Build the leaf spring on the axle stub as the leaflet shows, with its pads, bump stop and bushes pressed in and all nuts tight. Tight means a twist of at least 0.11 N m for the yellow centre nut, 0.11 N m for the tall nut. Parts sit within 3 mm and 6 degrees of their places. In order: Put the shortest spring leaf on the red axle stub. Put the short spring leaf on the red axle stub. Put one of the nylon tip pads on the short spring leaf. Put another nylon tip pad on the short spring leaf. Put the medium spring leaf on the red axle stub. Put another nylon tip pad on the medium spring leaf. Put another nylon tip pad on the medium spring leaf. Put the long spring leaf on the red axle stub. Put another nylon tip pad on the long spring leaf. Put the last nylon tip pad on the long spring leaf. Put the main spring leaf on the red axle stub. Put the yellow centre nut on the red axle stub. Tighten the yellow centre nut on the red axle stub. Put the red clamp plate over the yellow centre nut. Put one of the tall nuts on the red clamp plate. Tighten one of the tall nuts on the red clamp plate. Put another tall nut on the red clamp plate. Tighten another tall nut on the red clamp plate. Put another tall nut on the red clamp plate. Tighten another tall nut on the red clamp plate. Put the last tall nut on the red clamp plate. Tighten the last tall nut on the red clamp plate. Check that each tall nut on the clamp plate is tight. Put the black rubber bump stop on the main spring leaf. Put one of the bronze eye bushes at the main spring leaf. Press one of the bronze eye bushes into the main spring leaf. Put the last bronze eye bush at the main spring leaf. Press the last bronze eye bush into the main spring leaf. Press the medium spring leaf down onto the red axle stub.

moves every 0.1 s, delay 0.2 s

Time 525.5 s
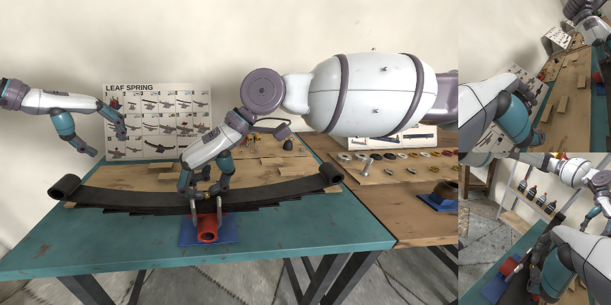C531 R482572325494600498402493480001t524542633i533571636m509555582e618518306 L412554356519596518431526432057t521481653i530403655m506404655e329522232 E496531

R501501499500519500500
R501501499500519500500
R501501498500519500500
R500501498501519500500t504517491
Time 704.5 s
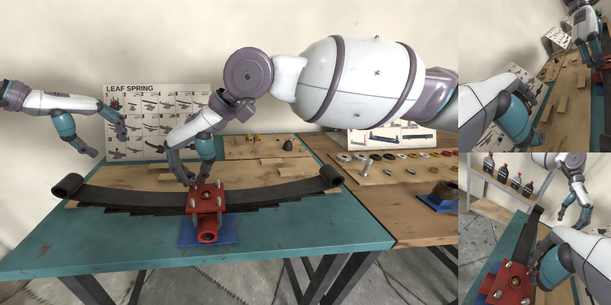C531 R475564331500600500400500510007t521541653i534571655m509567654e612522311 L412554356519597518431526432057t521481653i530403655m506404655e329522232 E496531

R500503500
R500504500
R500504500
R500503499
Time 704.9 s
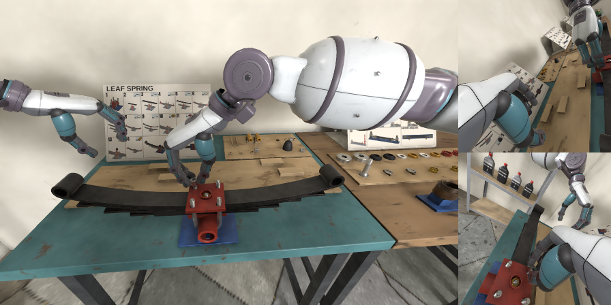C531 R475564331500600500400500510007t521541653i534571655m509567654e612522311 L412554356519597518431526432057t521481653i530403655m506404655e329522232 E496531

R500502499
Ri499494498m500499499
hold
hold
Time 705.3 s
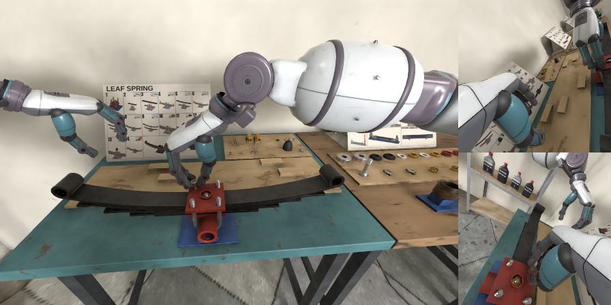C531 R475565331500600500400500510007t521541653i534570654m509567654e612523311 L412554356519597518431526432057t521481653i530403655m506404655e329522232 E496531

Rt501513496i498492497m500497498
R500501500500503500500t502517495i498491497m500495498
R500501500500516500500
R500501500500530500500t502517495i498491497e504478493
R500501500500537500500i498490496
R500501500500539500500e493483500
